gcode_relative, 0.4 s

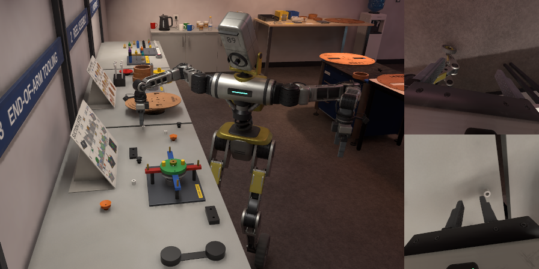R 44 -572 70, 0 0 -100, -89 -45 -1, 36. L 199 469 187, 0 0 -100, 99 15 0, 110. Base. Camera 1658 371 877, -85 -30 -43, -35 94 2

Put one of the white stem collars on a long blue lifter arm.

T1 G91 G1 X-34.1 Y-10.5 Z-11.4 A-0.5 B0.0 C-0.4 S35.5
